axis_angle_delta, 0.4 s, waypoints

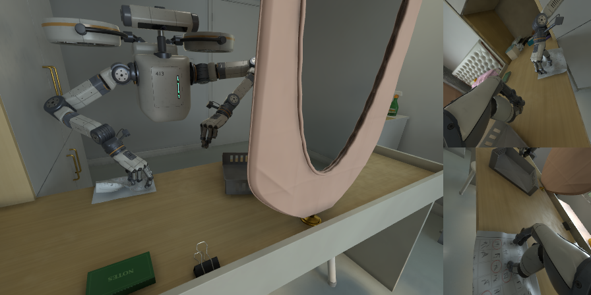R 326 -186 15, 0 1 -100, 61 79 1, 42, tips 15 19 124, 23 74 126, 7 78 125, -10 41 61, -21 40 55. L 350 76 140, 13 -27 -95, -43 85 -30, 0, tips 14 -40 123, 24 -47 125, 6 -49 124, -10 -42 60, -21 -40 54. Camera 1089 -229 438, -83 43 -36, 45 89 2

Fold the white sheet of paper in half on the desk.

right position: 0.0 -0.1 0.5; rotation: -0.37 0.90 -0.21 0.3; gripper: 3.9; thumb: 0.0 0.1 0.0; index: 0.0 0.0 0.0; middle: 0.0 -0.4 -0.1; ring: 0.0 0.0 0.2; little: 0.1 -0.1 0.3
left position: 0.0 0.0 0.0; gripper: 0.0; thumb: 0.0 -0.3 0.0; index: 0.0 -0.2 0.0; middle: 0.0 0.1 0.0; ring: 0.0 0.0 0.0; little: 0.0 0.0 0.0
